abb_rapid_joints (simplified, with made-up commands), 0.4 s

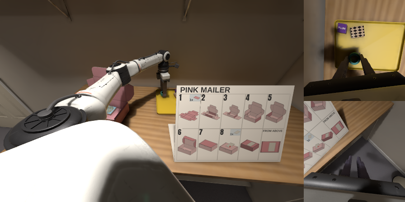R joints 108 50 -90 126 -93 84 -102, 437 -158 958, 37 8 -92, 0 -100 -9, 20. L joints 83 55 -74 48 82 -91 -32, 556 533 852, 7 -3 -100, -42 -91 0, 45. Torso joints 281. Base. Head 54 38. Camera 121 71 1263, 46 64 -61, 81 -58 0
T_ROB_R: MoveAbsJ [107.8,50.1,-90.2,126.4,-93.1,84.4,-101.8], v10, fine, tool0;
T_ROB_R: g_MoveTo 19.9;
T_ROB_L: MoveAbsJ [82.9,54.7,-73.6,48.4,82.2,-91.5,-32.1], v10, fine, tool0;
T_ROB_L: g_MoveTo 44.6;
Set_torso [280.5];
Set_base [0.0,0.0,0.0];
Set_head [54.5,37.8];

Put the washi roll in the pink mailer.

T_ROB_R: MoveAbsJ [107.8,50.2,-90.2,126.5,-93.1,84.3,-101.8], v10, fine, tool0;
T_ROB_L: MoveAbsJ [86.0,67.8,-74.9,75.0,86.4,-96.7,-9.6], v300, fine, tool0;
T_ROB_L: g_MoveTo 35.1;
